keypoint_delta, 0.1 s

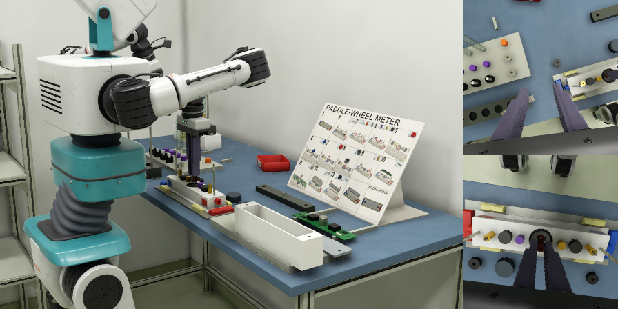R -117 458 1639, 0 100 0, -52 0 86, 12. L -222 300 1832, 30 94 13, 40 0 -92, 44. Base. Camera 550, 0 24 97, 100 1 0

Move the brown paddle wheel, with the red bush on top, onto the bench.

R511484507498500504502500496 L500500500
